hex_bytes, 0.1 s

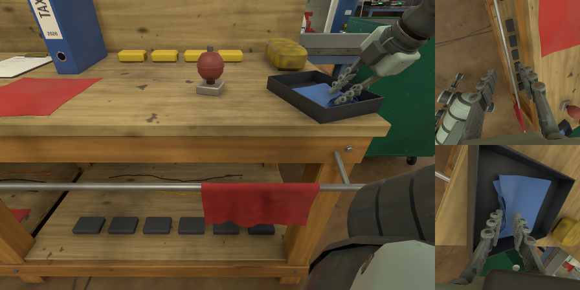R 307 208 522, -19 84 51, -29 -54 79, 20. L -484 60 253, 0 94 34, 1 -34 94, 44. Camera 1107, 0 58 82, 100 0 0

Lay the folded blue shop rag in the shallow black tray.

7FF81777E800800800D358008008008008008009EA
